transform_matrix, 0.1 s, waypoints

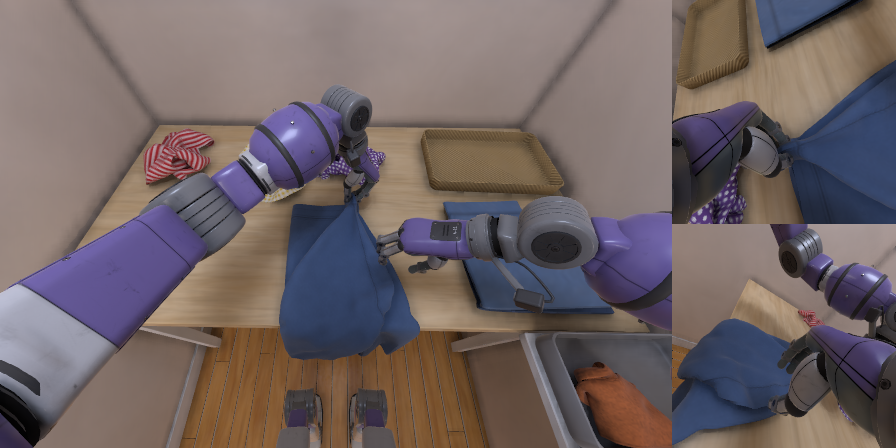R 331 -119 901, 7 21 -98, 32 92 22, 42, tips 15 18 124, 24 75 126, 6 76 125, -10 40 66. L 524 -32 854, -14 41 -90, -28 86 43, 0, tips 17 -44 122, 24 -57 126, 6 -53 124, -10 -43 56. Base. Head 0 57. Camera 151 0 1314, 54 0 -84, 0 -100 0
right matrix: -0.944 0.322 0.070 0.331 0.330 0.921 0.208 -0.119 0.002 0.219 -0.976 0.901; gripper: 0.042; thumb: 0.015 0.018 0.124; index: 0.024 0.075 0.126; middle: 0.006 0.076 0.125; ring: -0.010 0.040 0.066
left matrix: -0.949 -0.282 -0.138 0.524 -0.314 0.857 0.408 -0.032 0.003 0.431 -0.903 0.854; gripper: 0.000; thumb: 0.017 -0.044 0.122; index: 0.024 -0.057 0.126; middle: 0.006 -0.053 0.124; ring: -0.010 -0.043 0.056
base: 0.000 0.000 0.000
head: -0.001 0.998

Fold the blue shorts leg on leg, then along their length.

right matrix: -0.884 0.463 0.064 0.341 0.467 0.875 0.129 -0.144 0.004 0.144 -0.990 0.906; thumb: 0.015 0.017 0.124; index: 0.024 0.075 0.125
left matrix: -0.959 -0.250 -0.137 0.526 -0.285 0.836 0.468 -0.038 -0.003 0.488 -0.873 0.842; thumb: 0.018 -0.059 0.115; index: 0.021 -0.045 0.121; middle: 0.006 -0.047 0.120; ring: -0.010 -0.042 0.056
head: -0.001 0.984
